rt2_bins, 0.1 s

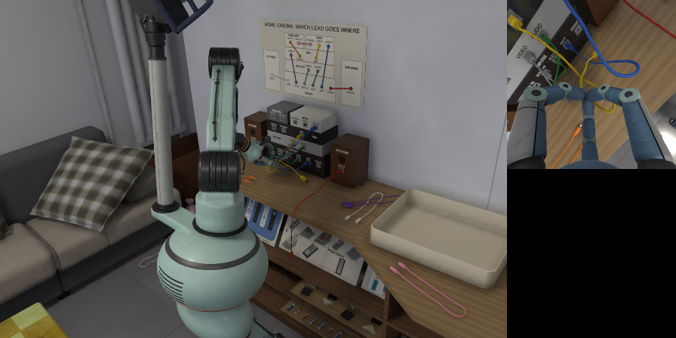R 455 251 123, 67 -26 -69, -74 -20 -64, 5, tips 0 -19 133, 6 -3 134, -5 -3 134. Base. Camera -715 -866 923, 61 65 -45, 70 -71 -7

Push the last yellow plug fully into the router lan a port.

0 121 134 136 134 131 142 240 128 128 128 128 128 128 128 128 128 128 128 128
